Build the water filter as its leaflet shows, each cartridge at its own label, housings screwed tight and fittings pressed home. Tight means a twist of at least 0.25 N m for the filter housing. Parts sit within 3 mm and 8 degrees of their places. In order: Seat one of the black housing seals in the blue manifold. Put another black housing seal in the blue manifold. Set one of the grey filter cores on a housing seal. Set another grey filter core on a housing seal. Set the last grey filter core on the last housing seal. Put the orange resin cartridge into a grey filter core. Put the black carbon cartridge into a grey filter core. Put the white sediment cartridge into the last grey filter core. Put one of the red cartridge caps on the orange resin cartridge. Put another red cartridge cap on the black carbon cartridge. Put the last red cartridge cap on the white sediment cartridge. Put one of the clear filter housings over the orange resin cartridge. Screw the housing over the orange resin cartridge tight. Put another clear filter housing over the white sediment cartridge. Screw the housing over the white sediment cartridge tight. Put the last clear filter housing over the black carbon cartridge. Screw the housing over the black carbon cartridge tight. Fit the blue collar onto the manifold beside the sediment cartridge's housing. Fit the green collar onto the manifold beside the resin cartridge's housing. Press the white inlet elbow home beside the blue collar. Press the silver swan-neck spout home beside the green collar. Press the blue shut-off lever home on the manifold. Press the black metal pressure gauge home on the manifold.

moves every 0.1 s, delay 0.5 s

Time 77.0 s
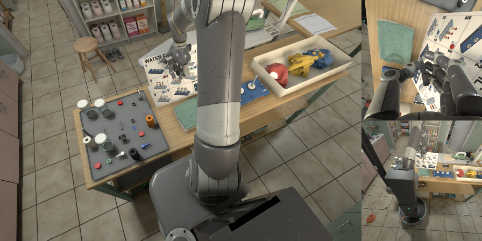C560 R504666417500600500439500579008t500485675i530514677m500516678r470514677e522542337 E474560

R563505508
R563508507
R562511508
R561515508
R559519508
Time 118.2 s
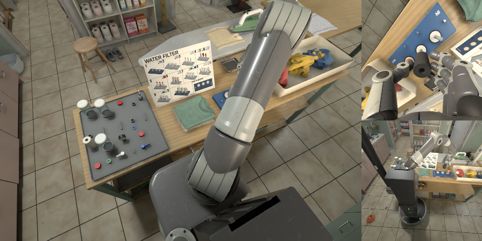C560 R597673428500600499407500538038t500469676i530527677m500530678r470527678e560562347 E474560

hold
R499504501
R499507501499501501500
R500510501
R501512500
R500519500
R499528500
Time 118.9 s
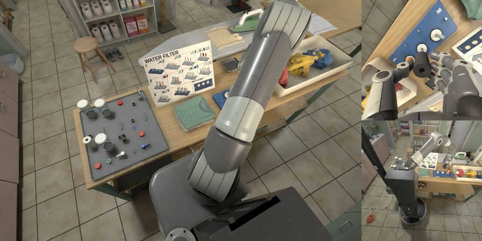C560 R598672429500600500407500538038t500469676i530527677m500531678r470527678e561562347 E474560

R500534500
R500535500
R500527499
R499518500
R500512500
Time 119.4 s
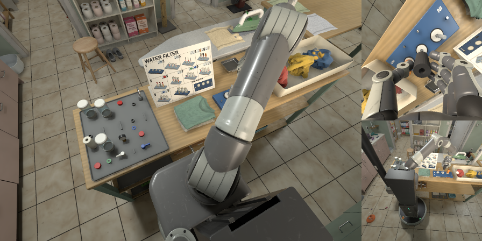C560 R598679429499600499408500539038t500469676i530527677m500531678r470527678e562566349 E474560

R500509500
R500505500
hold
hold
Rt500501500m500498500
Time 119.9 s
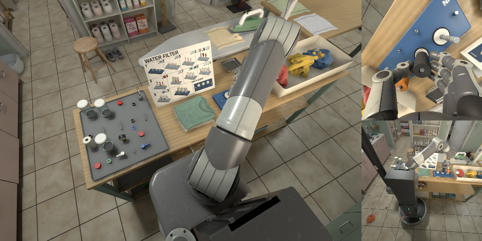C560 R598694429499600498408500539038t500469676i530527677m500531678r470527678e564574353 E474560

Rt500501500m500500501
Rt500498500i500502500m500502500r500502500
Rt500497500i500503500m500503500r500503500
Rt500495500i500505500m500504499r500505500
Rt500492500i500508500m500507500r500509500
Ri500507500m500504500
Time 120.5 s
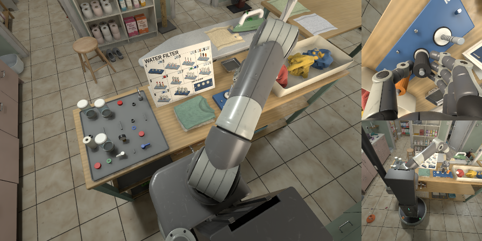C560 R598698429499600499408500539039t500469676i530527677m500531679r470527678e564576354 E474560

Ri500506500
Rt500498500
Rr500501500
hold
hold
R500492500
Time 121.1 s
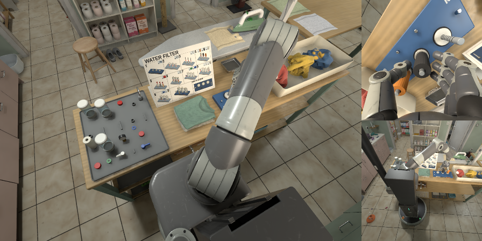C560 R598698429499600499408500539053t500461676i530535678m500537678r470536678e564576354 E474560

R499483499t500499500i500501501m500501500r500501500
R497473498
R491467496
R476466491499501500500m500501500r500501500
R461470484499502500500
R451477479500503500500
R446483477500503500500
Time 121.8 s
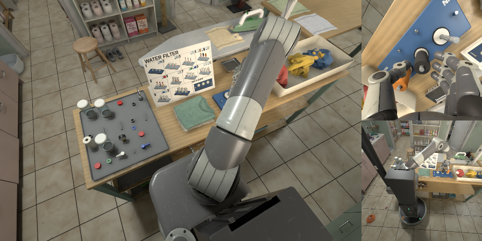C560 R597693429499600499408500539054t500460676i530538678m500537678r470537678e564573353 E474560

R445487476499503500500
R444490476499503500500
R443492476499503501500
R443494476499503501500
R444496477499503500500
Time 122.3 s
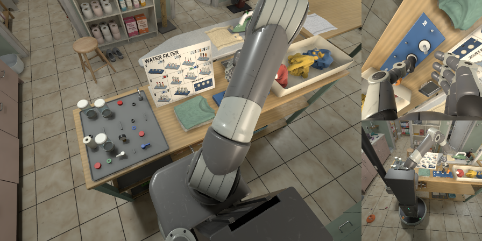C560 R579677421500600500409500542055t500460676i530539678m500538678r470538678e554556345 E474560

R443496476499502500500
R443497476499502501500
R444497476500503501500
R444498476500503500500
R443499476499503500500
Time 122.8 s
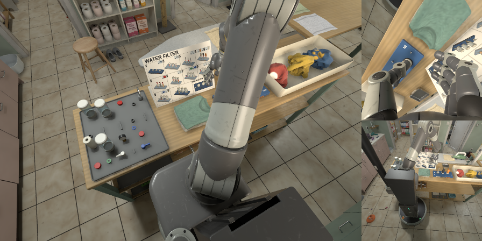C560 R551673409500600499411500546055t500460676i530539678m500538678r470538678e539541334 E474560

R442500476499503501500
R443500476500503501500
R444499476500503500500
R443499476500502500500
R443500477500502500500
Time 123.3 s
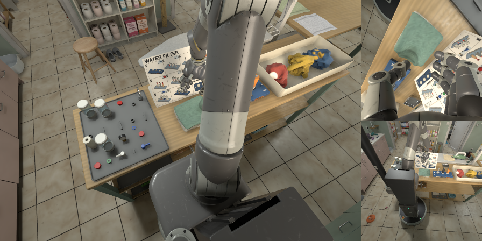C560 R519671396500600500414500551055t500460676i530539678m500538678r470538678e525534325 E474560

R444500476499503501500
R444501476499503501500
R443501476500503500500
R443501476500503500500
R443501476500503501500
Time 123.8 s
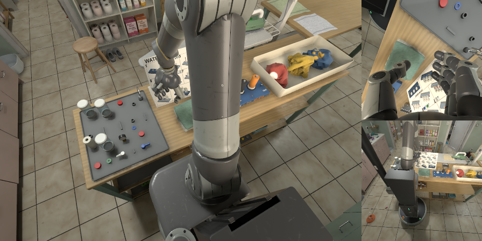C560 R488671383500600500417500556055t500460676i530539678m500538678r470538678e513531319 E474560

R443503476500502501500
R443503476500502501500
R444505476500503501500
R444505477500503500500
R444506476500503500500
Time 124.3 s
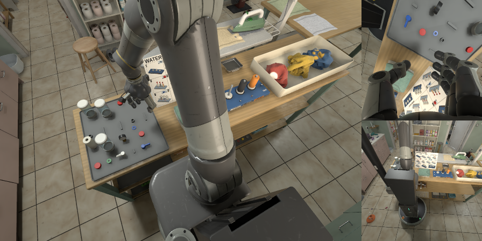C560 R453671368501600499421501561055t500460676i530539678m500538678r470538678e501532317 E474560

R444508476501503501500
R444510476501502501500
R445512477500502501500
R446517478500503501500
R449522479500503501500
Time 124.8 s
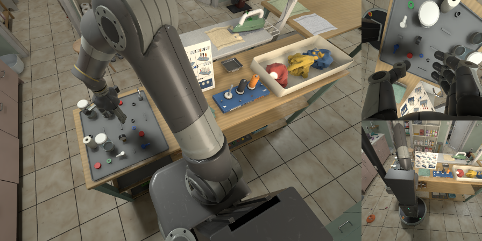C560 R421674355501600499424501565056t500460676i530539678m500538678r470538678e485538316 E474560

R459529482
R471532487501501501500
R485527494
R495518499
R500509501
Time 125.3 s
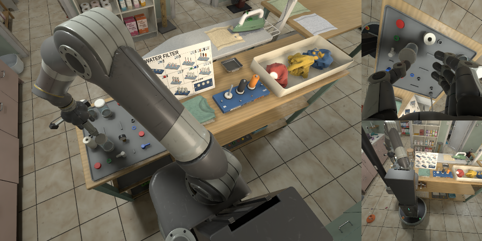C560 R391681342501600499428501570056t500460676i530539678m500538678r470538678e465550314 E474560

R502504501
hold
hold
hold
hold
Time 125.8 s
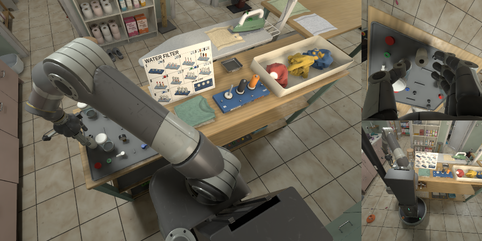C560 R380694337501600500429501571056t500460676i530539678m500538678r470538678e452563313 E474560

R500500500
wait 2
R500506500
R500513500499500500500
R500520500
R500523501t500505500i500495500m500496500r500496500
R501519500t500506500i500494500m500490500r500490500
R501513499i500494500m500495500
